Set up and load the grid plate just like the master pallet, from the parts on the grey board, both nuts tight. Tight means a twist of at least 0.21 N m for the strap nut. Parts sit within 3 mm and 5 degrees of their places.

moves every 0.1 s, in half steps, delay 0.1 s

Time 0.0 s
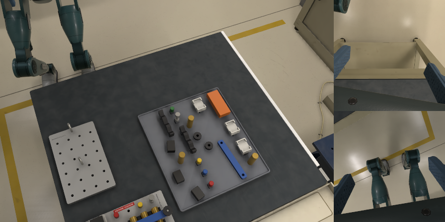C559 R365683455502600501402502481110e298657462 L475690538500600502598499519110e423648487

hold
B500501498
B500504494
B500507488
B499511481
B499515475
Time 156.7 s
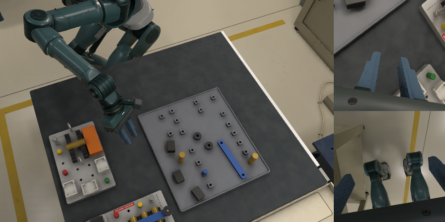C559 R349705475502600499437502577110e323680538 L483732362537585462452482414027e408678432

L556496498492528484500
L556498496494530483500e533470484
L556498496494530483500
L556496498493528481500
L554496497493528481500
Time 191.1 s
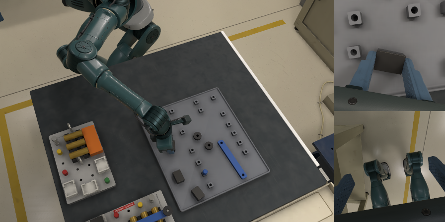C559 R349705475502600499437502577110e323681537 L514752366528596501507499400039e442687409

L497452499
L485446495
L474448488500504500500e488472507
L468464482500516500500
L465484477500528500500
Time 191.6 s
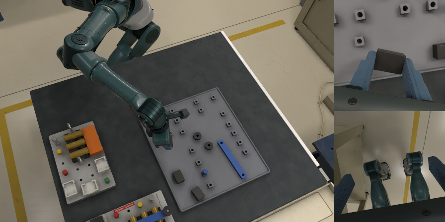C559 R349705475502600499437502577110e323680538 L511739364528596501504499400039e440681411

L454498472500532500500
L444500467500532500500
L437500464500532500500
L437500464500532500500
L438500465500532500500
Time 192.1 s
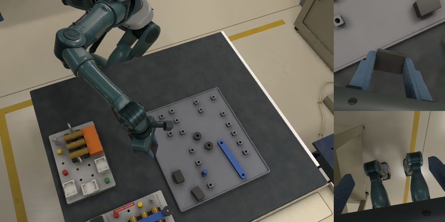C559 R349705475502600499437502577110e323680538 L497739355527596492474500403039e434679414

L438498465500532500500
L440498464500532500500
L439498463500532500500
L440498464500532500500
L439498467500532500500
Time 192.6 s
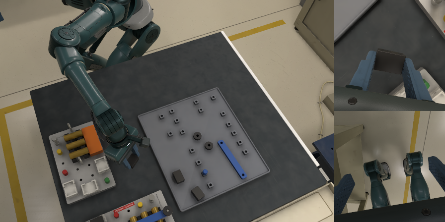C559 R349705475502600499437502577110e323680538 L481739345524596485446500416039e430679415

L439496467498532501500
L438496465498532501500
L437498467500532500500
L436500469500532500500
L435500468501532502500
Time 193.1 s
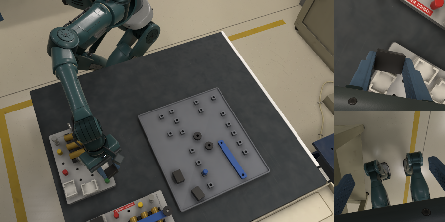C559 R349705475502600499437502577110e323680538 L464738335518596479423500436039e428680416

L438500468501532502500
L450504472500530500500
L458508479498526501500
L470522486498516501500
L480534491
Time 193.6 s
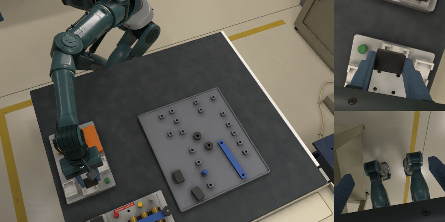C559 R349705475502600499437502577110e323680538 L450740327511596475409500459039e431684414

L490532495
L496522498
hold
L500502500
hold
